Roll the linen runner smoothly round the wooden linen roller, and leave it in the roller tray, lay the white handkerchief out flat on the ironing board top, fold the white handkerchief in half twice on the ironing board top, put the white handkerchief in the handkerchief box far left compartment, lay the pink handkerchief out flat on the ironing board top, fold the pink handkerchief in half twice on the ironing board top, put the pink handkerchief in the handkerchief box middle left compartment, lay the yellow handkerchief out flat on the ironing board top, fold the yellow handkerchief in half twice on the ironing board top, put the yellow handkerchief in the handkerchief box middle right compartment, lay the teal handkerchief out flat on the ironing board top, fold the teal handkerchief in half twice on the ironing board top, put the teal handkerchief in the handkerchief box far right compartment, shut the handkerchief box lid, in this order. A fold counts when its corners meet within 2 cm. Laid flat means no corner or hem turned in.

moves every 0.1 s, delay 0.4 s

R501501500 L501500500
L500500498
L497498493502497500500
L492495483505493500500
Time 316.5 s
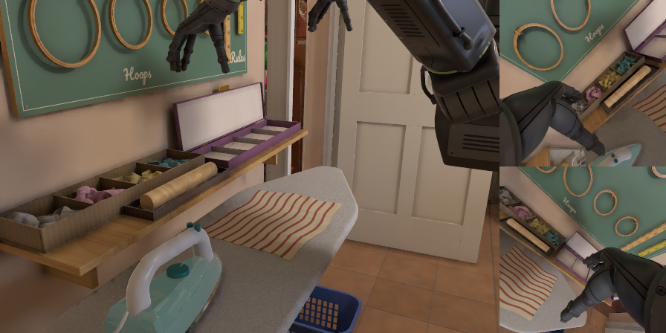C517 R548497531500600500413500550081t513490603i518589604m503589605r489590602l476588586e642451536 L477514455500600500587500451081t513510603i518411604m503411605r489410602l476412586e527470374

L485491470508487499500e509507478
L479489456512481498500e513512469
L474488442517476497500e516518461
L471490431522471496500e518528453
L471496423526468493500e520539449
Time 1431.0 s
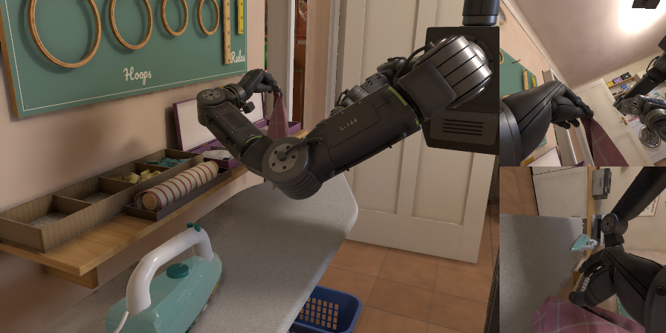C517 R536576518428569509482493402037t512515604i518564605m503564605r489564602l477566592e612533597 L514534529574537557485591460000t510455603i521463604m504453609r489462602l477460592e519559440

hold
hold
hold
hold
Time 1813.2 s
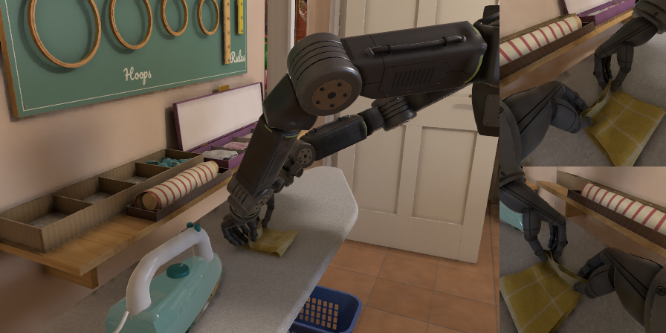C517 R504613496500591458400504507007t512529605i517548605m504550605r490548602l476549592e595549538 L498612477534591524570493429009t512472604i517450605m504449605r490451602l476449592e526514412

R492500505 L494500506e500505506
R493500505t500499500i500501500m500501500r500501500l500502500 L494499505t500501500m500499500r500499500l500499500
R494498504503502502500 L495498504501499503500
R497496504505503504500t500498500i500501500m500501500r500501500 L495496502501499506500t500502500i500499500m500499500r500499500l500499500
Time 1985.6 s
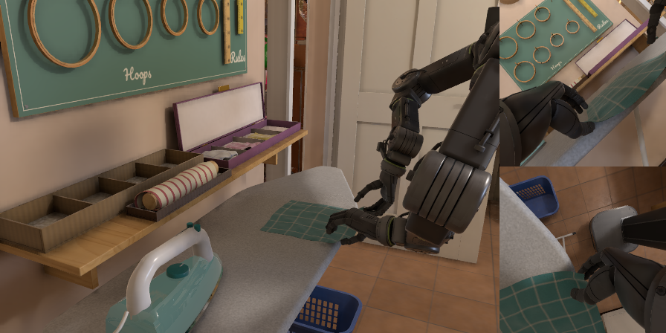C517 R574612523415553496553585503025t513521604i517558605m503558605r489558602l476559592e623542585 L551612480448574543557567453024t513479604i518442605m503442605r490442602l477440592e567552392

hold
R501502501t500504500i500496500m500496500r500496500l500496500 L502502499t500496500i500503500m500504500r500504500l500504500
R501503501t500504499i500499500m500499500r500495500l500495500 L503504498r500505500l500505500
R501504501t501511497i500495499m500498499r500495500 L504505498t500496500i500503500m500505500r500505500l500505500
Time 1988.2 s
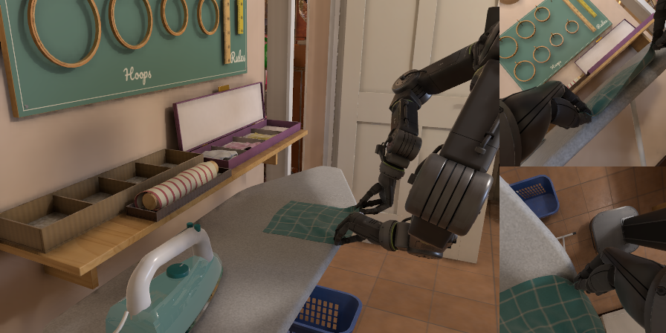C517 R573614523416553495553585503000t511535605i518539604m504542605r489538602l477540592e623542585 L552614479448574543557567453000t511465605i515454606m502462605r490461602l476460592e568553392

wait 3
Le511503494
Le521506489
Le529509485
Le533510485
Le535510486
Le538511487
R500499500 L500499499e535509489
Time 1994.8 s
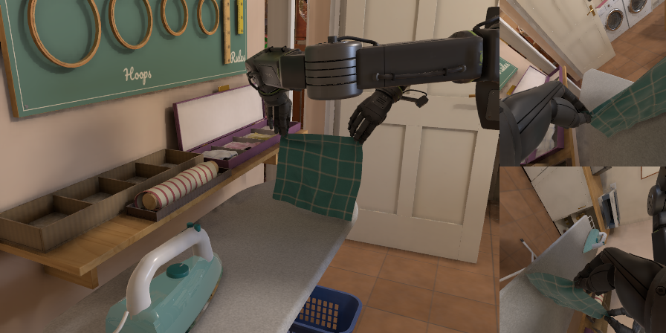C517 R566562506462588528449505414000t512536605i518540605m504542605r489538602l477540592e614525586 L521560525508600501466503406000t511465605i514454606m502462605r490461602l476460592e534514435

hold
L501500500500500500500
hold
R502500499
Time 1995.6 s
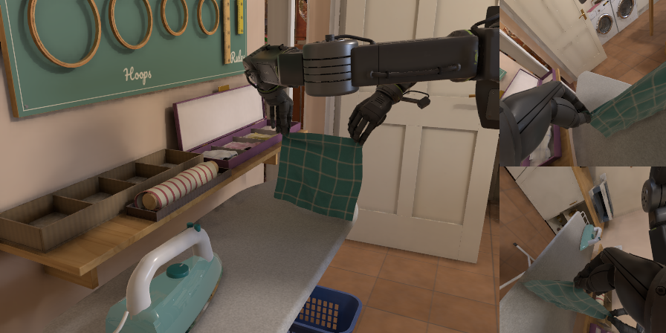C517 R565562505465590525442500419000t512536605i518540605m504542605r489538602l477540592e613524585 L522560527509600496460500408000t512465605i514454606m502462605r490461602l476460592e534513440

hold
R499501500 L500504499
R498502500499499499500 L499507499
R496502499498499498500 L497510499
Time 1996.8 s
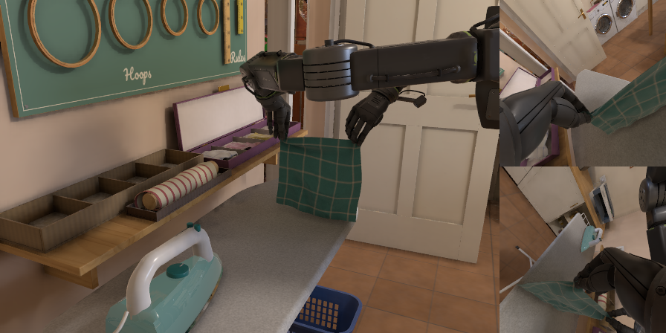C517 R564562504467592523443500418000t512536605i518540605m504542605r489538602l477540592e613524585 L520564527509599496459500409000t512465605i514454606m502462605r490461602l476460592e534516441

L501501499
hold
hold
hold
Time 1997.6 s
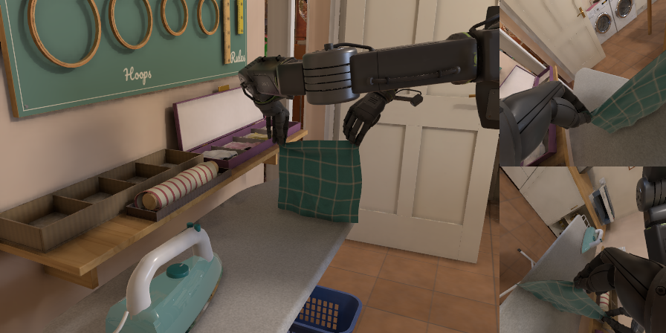C517 R563563504469593521444500417000t512536605i518540605m504542605r489538602l477540592e613523585 L519567526509599495459500409000t512465605i514454606m502462605r490461602l476460592e535517442

R494509485500501495500 L491508487503500499500
R493509485500501495500 L492508487503501499500
R493510486501501496500 L492508486503500499500
R492511485 L493510485503500499500
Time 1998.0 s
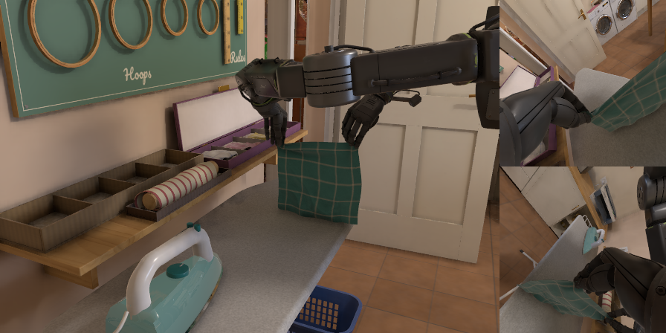C517 R561564502472594521444502417000t512536605i518540605m504542606r489538602l477540592e611524584 L518567525511599497459502409000t512465605i514454606m502462605r490461602l476460592e535518441

R493512484502500498500 L494512484503500499500
R493513482 L494513484
R493513481502501499500 L494512483502500499500
R492513481 L494513483502500499500
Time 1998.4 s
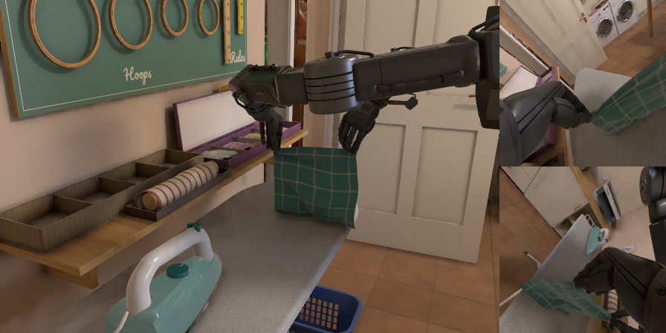C517 R559567497477595522443505418000t512536605i518540605m504542606r489538602l477540592e606525578 L515570520512599501459506409000t512465605i514454606m502462605r490461602l476460592e535521437

R492514481502501499500 L493512482502500499500
R492515480502501499500 L493513482502500499500e501504490
R493516479e487504478 L492514482502500499500
R492515479501501499500e488504477 L493514483
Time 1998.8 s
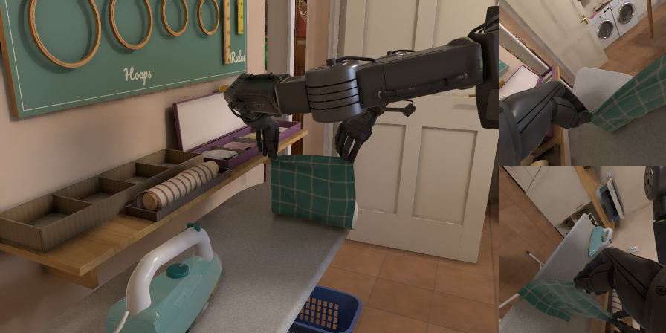C517 R556571492479595524443508418000t512536605i518540605m504542606r489538602l477540592e602527572 L513574515513599503459509409000t512465605i514454606m502462605r490461602l476460592e536523433

R491514479 L492515482502499499500
R491515479501500499500 L492515482
R491515478501500500500 L492515480
R490514478501500500500e493514474 L492515480501500500500
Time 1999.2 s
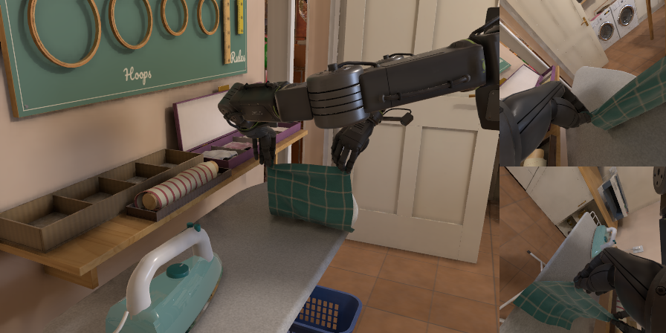C517 R554575487480595526442510419000t512537605i518540605m504542606r489538602l477540592e599529567 L510577511514599505459511409000t512465605i514454606m502462605r490461602l476460592e536525431

R490514478501501500500e496519473 L491514480501500500500
R490515479e497519473 L490514479
R490515479501501500500e497515474 L491513479501500500500
R490515480 L492513479
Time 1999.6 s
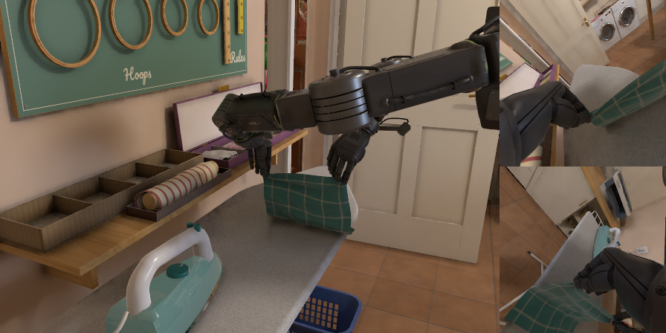C517 R550579480482595527442512419000t512537605i518540605m504542606r489538602l477540592e596530559 L508582505515599507460513409000t512465605i514454606m502462605r490461602l476460592e537526428

R490515479 L492513480
R490514479e499513475 L492512481
R491513479e502517474 L491511481
R492512479e503516474 L491511481
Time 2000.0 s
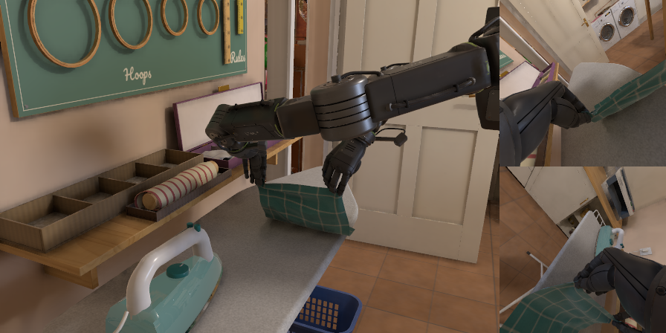C517 R547584474483594528442513420000t512537605i518540605m504542606r489538602l477540592e594535551 L504586499515598508460514409000t512465605i514454606m502462605r490461602l476460592e537528426

R492511479 L491510481
R492510479 L492510482
R494508484 L495507487
hold
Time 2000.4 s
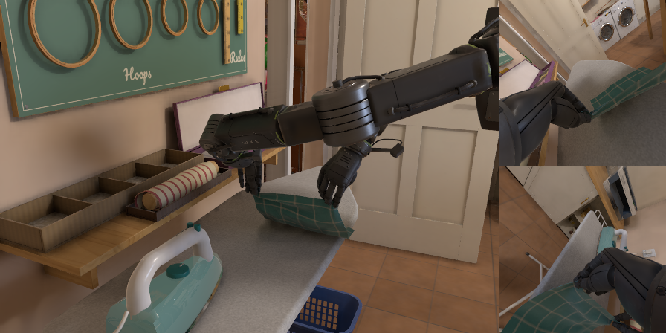C517 R543588467483594529442514420000t512537605i518540605m504542606r489538602l477540592e594539543 L501589493515598509460514409000t512465605i514454606m502462605r490461602l476460592e538530425

hold
hold
R502500500
L501500500
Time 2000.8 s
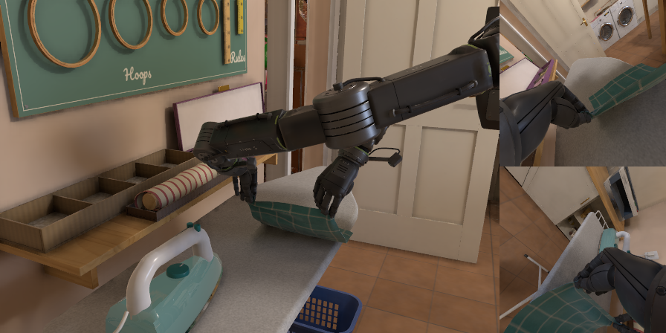C517 R541591461483594529442514420000t512537605i518540605m504542606r489538602l477540592e594541536 L499592487515598509460514409000t512465605i514454606m502462605r490461602l476460592e539531425

hold
hold
hold
R504505505495497503500e508512512 L504502505495500502500
R507509510490495506500e517524524 L506503510490500505500
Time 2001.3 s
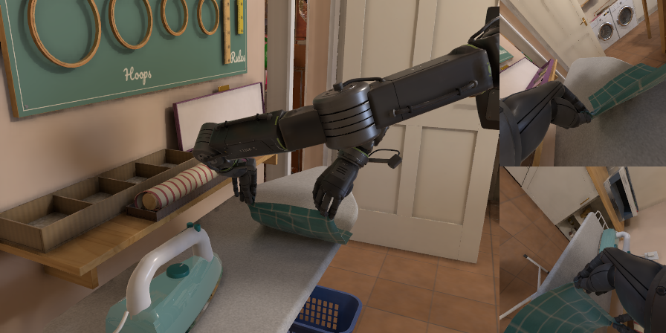C517 R541591461482594528442513420000t512537605i518540605m504542606r489538602l477540592e594542535 L499592487515598508460514409000t512465605i514454606m502462605r490461602l476460592e539531425

R510513515486493508500e524530536 L508505515485501507500
R512514518485492510500 L509506517483501508500
R513514519484492510500 L510507516482501508500
R513514518485492510500 L509507514483501508500
R512513518487494508500 L509508514486501507500
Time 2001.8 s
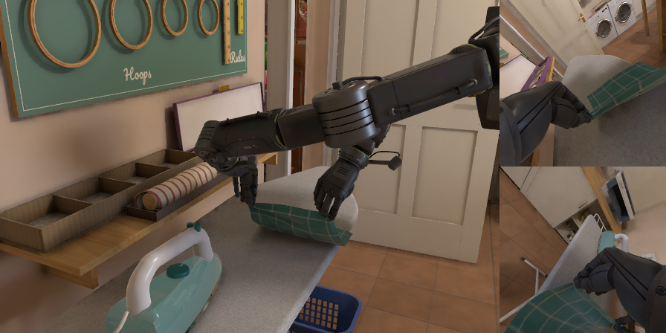C517 R541592462479595523444507418000t512536605i518540605m504542606r489538602l477540592e596544537 L499593488513599503460508409000t512465605i514454606m502462605r490461602l476460592e538531426

R512512518490496505500 L509508515490501505500
R511512519493497503500 L509510515493501504500
R511511519494498502500 L509510516495501503500
R511511519495498502500 L508511515495500503500
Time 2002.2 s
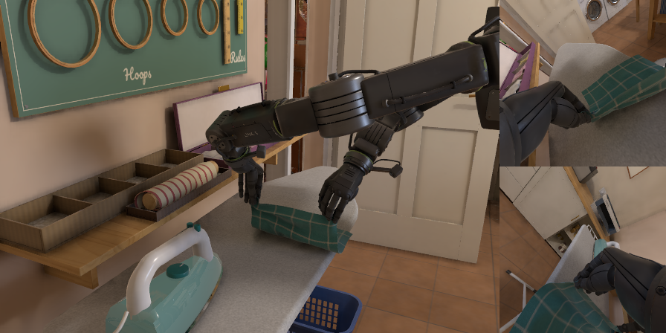C517 R544596467468594505451488414000t511536605i518540605m504542605r489538602l477540592e604552549 L501595492505599484459488410000t512465605i514454606m502462605r490461602l476460592e537528429

R511510519495499501500 L508511515495500502500
R511510519495499501500 L509512515495500502500
R511510518495498501500 L509512515496501502500
R510510517495498501500 L509511513496501503500
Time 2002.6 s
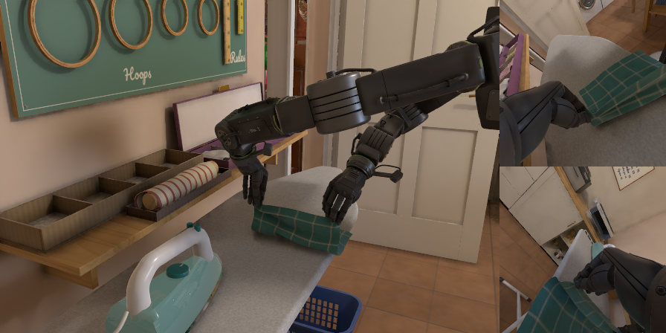C517 R547599472464593496455479413000t511536605i518540605m504542605r489538602l477540592e610556557 L504598497501597476459479411000t512465605i514454606m502462605r490461602l476460592e537528434

R509510516495498501500 L509510513496501503500e500500517
R508510515496499501500 L508509512496500502500
R508510514497499501500 L507509512497500502500
R508510514498500501500 L506509511498500501500
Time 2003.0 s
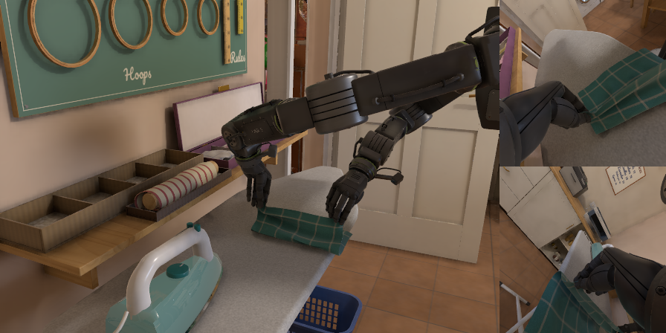C517 R550602478463592491456474414000t511536605i518540605m504541605r489538602l477540592e616557563 L506601501499596471459473413000t512465605i514454606m502462605r490461602l476460592e537529439

R508509513498500501500 L506509511498500501500
R508509513 L506509511
R508509513499499501500 L507509511498500501500
R507509513499499501500 L506508510
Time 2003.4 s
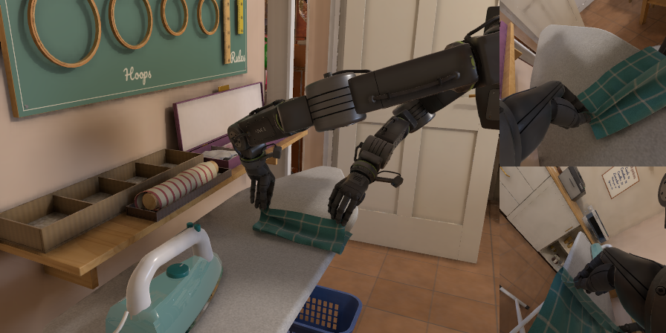C517 R552605482462591486458470415000t511536605i518540605m504541605r489538602l477540592e620557568 L508604505497595468459469414000t512465605i514454606m502462605r490461602l476460592e537529444

R506509512498499501500 L506508510498501501500
R506508512 L505507509
R506508511498500501500 L506507509498501501500
R506508510 L506507508
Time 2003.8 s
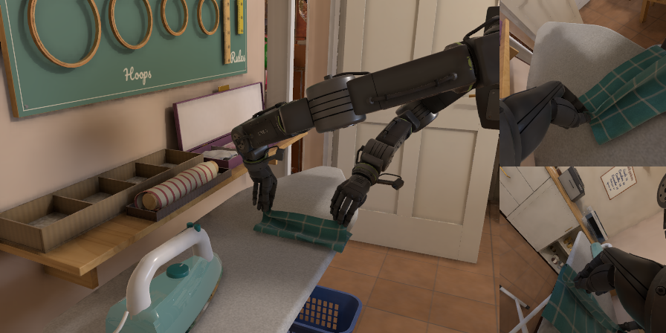C517 R555608486461591485458468415000t511536605i518540605m504541605r489538602l477540592e623558571 L510607508496594466459467415000t512465605i514454606m502462605r490461602l476460592e538531448

R506508509499499502500 L506507508498500501500
R506508508499499502500 L505507508
R505507508 L504507507499500501500
R504506506 L503505505499500501500
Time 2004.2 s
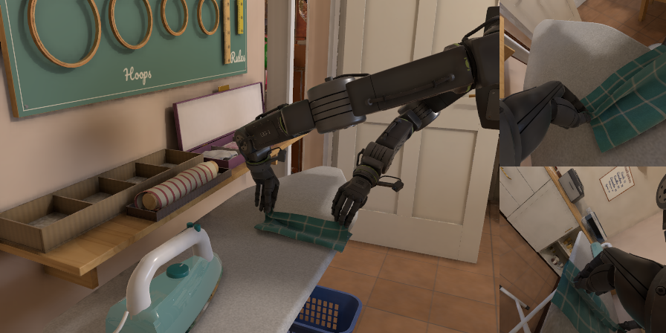C517 R556610490460590483459466415000t511536605i518540605m504541605r489538602l477540592e626557574 L511609511495593464459465416000t512465605i514454606m502462605r490461602l476460592e539532452

R503503503499500500500
hold
hold
hold
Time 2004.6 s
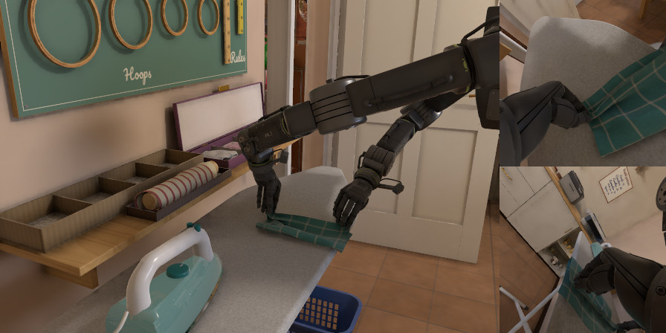C517 R557612493459589482460465415000t511536605i518540605m504541605r489538602l477540592e628557575 L512611513495593463459464416000t512465605i514454606m502462605r490461602l476460592e541533455

R502501500 L500502499
L500503497500500501500
Rt503517493i499493497m500497498r500502500l500502500 Lt503483493i503512496m501502498r500498500l500498500
R502501500t502504497i500502499m500503499r500508500l499507500 L501502497t502495497i504504498m500495499r500493500l500495500
Rt501495499i500508501m499507500r500509500l500510500 Lt501504499i502499499m501490500r500490500l500492500
Rt501493499i499511501r500508500 Lt499505500i501498499m501490501r500492500l500492500
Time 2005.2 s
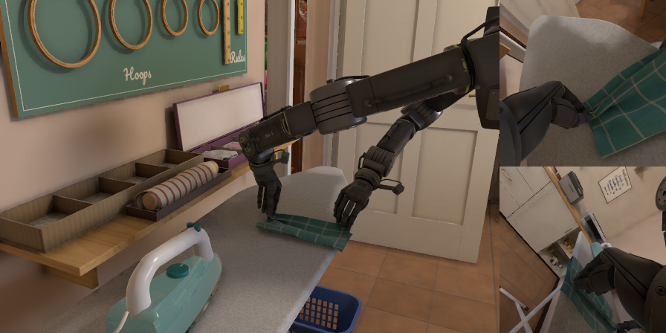C517 R558612493459589481460464416000t511536605i518540605m504541605r489538602l477540592e628557576 L512611514494592462459463416000t512465605i514454606m502462605r490461602l476460592e541533456

Rt501493500i499508500m500505500r500505500l500505500 Lt498506500i500497499m501492501r500495500
Ri499503499m500502500l500502500 Lt499503500i501498500m501497500l500496500
Rt500499501i500499500 Li500499500
Rt500498500i500502500m500502500r500503500l500503500 Lt500503500i500497500m500498500r500497500l500496500
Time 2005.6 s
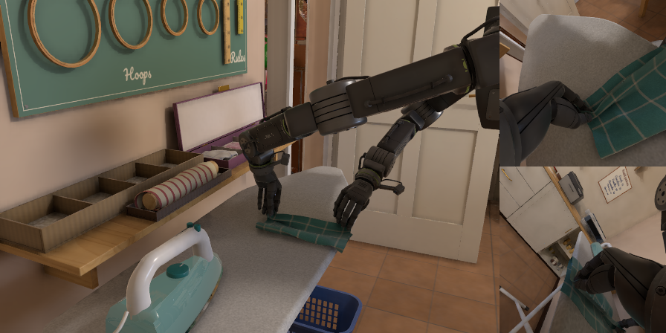C517 R558613493459589481460464416000t512535604i518543605m504545605r489544602l476546592e629557576 L512612513494592462460463416000t514466604i518453606m502458604r490456602l477456592e541534455

Ri500502500
Rt500498500i500502500m500502500
L501501499
Rt500497500i500503500m500503500r500503500l500504500 Lt500503500i500497500m500497500r500497500l500497500
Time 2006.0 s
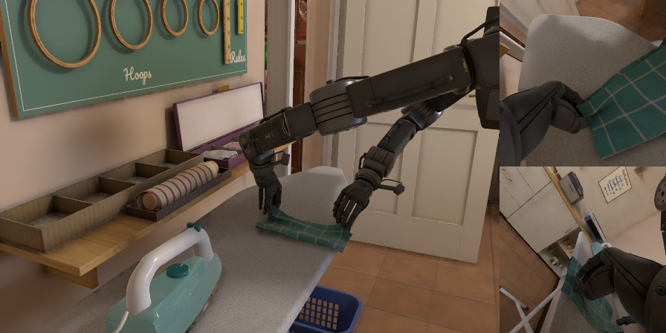C517 R558613493459589481460464416008t512529605i517550605m503549605r489549602l477551592e629557576 L512612513494592462460463416007t512470604i518451605m504451605r490451602l476449592e541534455

R502501500t500497500m500503500r500503500 Lr500497500
Rr500503500 Lm500497500r500497500
hold
Rm500501500 Li500499500
R501500501 L501501501
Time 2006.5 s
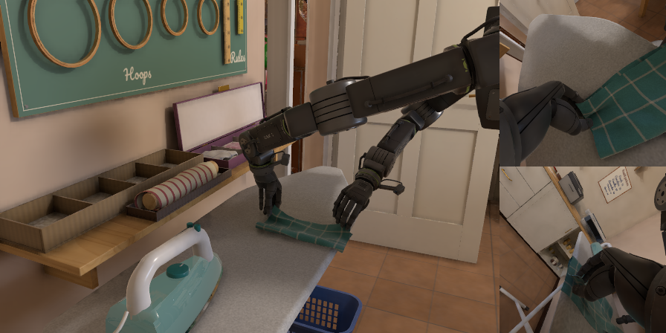C517 R558613493459589481460464416013t512527604i517552605m503552605r489552602l476554592e629557576 L512612513494592462460463416013t512474604i518448605m504448605r490448602l476446592e541534455

R502500503t500499500i500501500m500501500r500501500 L501501502t500501500m500499500r500499500l500499500
R503501504 L502501504
R504501505t500499500m500501500l501501500 L503501505i500499500
R505501507 L504501506
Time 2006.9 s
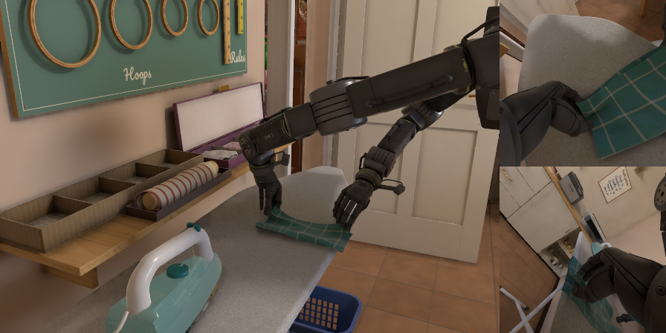C517 R559613493459589481460464416018t512524604i517554605m503555605r489555602l476557592e629557576 L512612513494592462460463416018t512476604i518445605m504445605r489445602l476443592e541534455

R505500508t500499500i500501500m500501500r500501500l500501500 L504501507t501501500m500499500r500499500l500499500
R505501509 L505501508
R505501509l500501500 L505501508t500501500i500499500
R505501508 L505501507
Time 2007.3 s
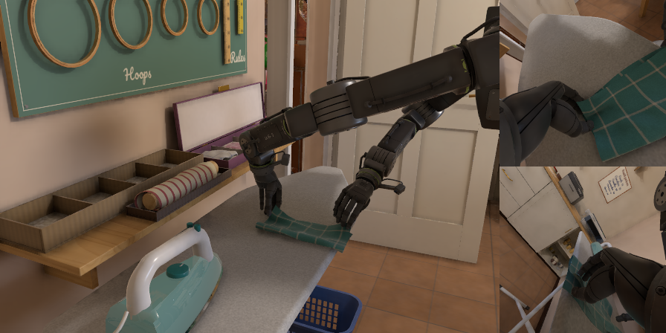C517 R559613495459589481460464416019t512523604i517555605m503556605r489556602l477557592e630557577 L512612514494592462460463416019t512476604i518445605m503444605r489444602l476443592e541534456

R505500507t501499500 L504500506
R505498505 L504498504
R504496504 L504495503
R504492502 L505490502
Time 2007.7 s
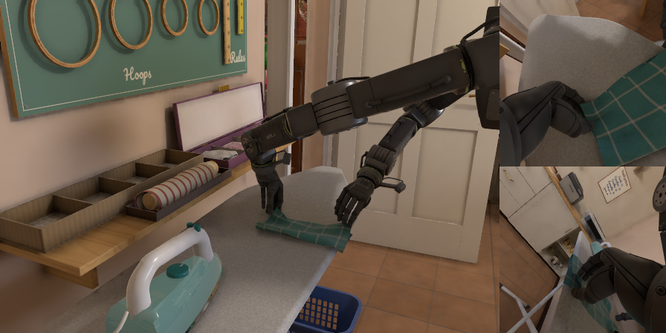C517 R560613497459589481460464416021t512523604i517556605m503556605r489557602l477558592e631556579 L514612516494592462460463416021t513477604i518444605m503444605r489443602l476442592e542534458

R505488502 L504487501
R505484501 L504483501
R505483501 L503482501e494487495
R504486500 L502486501
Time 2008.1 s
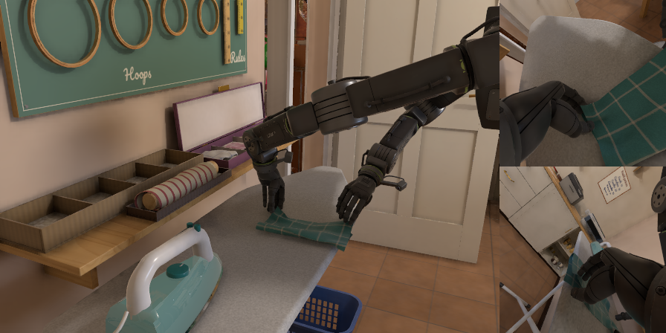C517 R562612499459589481460464416022t513522604i517556605m503556605r489557602l477559592e632555581 L515612518494592462460463416022t512477604i518443605m503444605r489443602l476442592e542534459

L502492500
hold
hold
hold
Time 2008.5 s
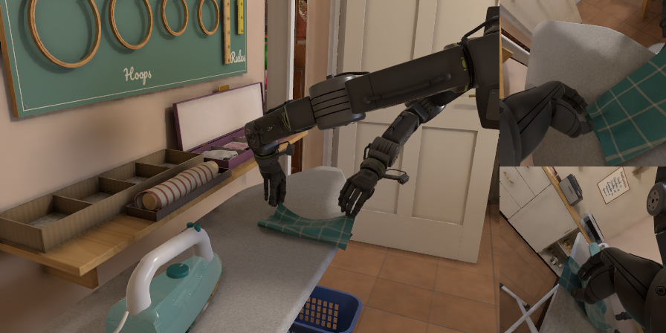C517 R563607500459589481460464416022t513522604i517556605m503556605r489557602l477559592e633553583 L516607519493592462460463416022t512477604i518443605m503444605r489443602l476442592e541532457

R501501500500500501500
hold
hold
hold
hold
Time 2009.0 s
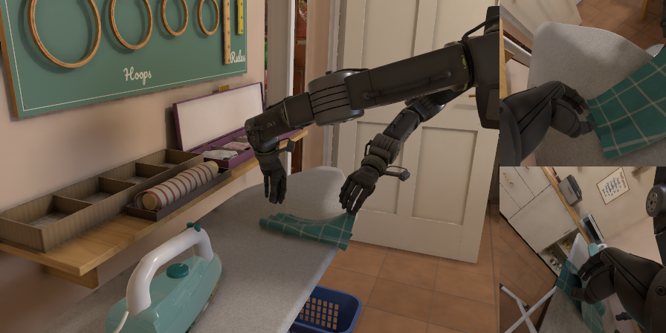C517 R563606500459589481460464416022t513522604i517556605m503556605r489557602l477559592e634552584 L516605519493592462460463416022t512477604i518443605m503444605r489443602l476442592e540530457

hold
hold
hold
hold
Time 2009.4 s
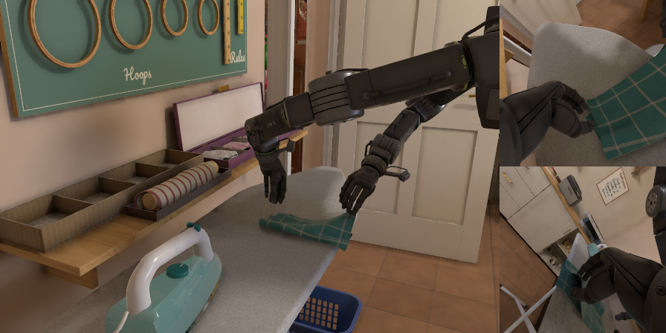C517 R563606500458589481460464416022t513522604i517556605m503556605r489557602l477559592e634553583 L516605519494592462460463416022t512477604i518443605m503444605r489443602l476442592e540530457

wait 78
R500502499501500499500t500499500i500501500m500501500r500501500l500501500 L502501492499501502500t500501500l501499500
R500504500502501498500i500502500m500502500r500502500l500502500 L504501485498502503500m500499500r500499500
R500506500503501497500 L505501479497503505500l500499500
R500507500503501496500t500498500i500502500m500502500r500502500l500502500 L506502477497503505500t500501500i500499500m500499500l500499500
R500508500503501496500 L506502478497503506500
R500508501504501496500t500498500i500502500m500502500 L506503479497503505500t500501500m500499500r500499500l500499500
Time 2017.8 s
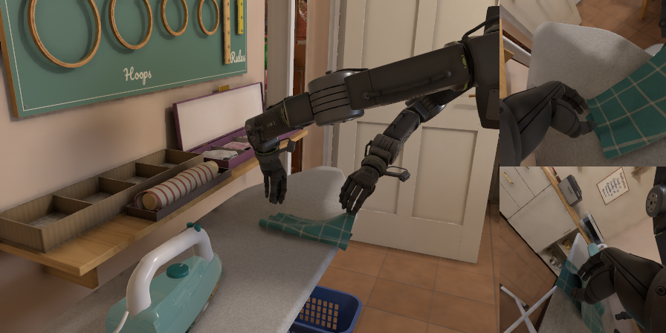C517 R563606500459589481460464416023t513521604i517557605m503557605r489557602l477559592e634553583 L516605518493592462460462417022t512478604i518443605m503443605r489443602l477441592e540530456

R501509501504502496500i500501500m500501500r500501500l500501500 L506503482497503505500
R501508502504502496500t500498500i500501500m500501500r500501500l500502500 L505503486497503505500t500501500i500499500l500499500
R502509502504502496500m500501500r500501500 L505503489497503506500
R501508502504501496500t500497500i500503500m500503500r500503500l500503500 L504503492497503506500
